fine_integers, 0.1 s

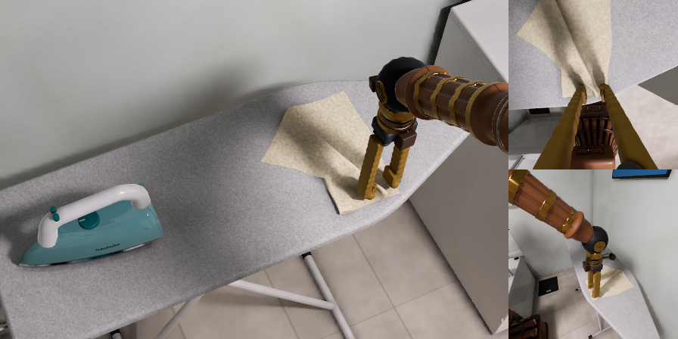R 758 -29 919, 0 1 -100, 7 -100 -1, 36. Camera 59 565 2385, 48 -22 -85, -41 -91 0
75790,-2860,91911,-31338,-1077,-5,3595

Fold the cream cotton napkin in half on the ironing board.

77925,-671,94516,-31157,-3527,-7,3595
